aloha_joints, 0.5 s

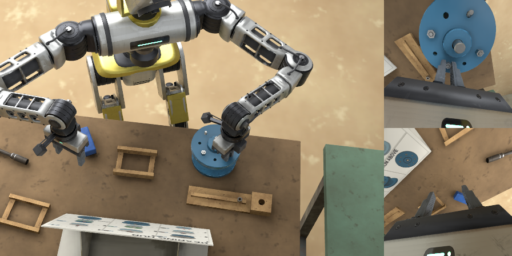R joints 86 68 -65 118 -81 110 -83, 362 -293 961, 0 0 -100, -72 -70 0, 65. L joints 83 39 -76 103 87 -101 -87, 438 154 893, 0 0 -100, -49 87 0, 12. Torso joints 318. Base. Camera 1249 -288 2466, -50 20 -84, 28 96 6
[1.453, 0.689, -1.322, 1.804, 1.520, -1.761, -1.526, 0.11, 1.500, 1.191, -1.135, 2.063, -1.412, 1.912, -1.451, 0.59, 0.318, 0.000, 0.000, 0.000]

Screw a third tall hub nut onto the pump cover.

[1.480, 0.695, -1.346, 1.809, 1.540, -1.748, -2.576, 0.00, 1.508, 1.188, -1.131, 2.059, -1.405, 1.920, -1.449, 0.59, 0.315, 0.000, 0.000, 0.000]
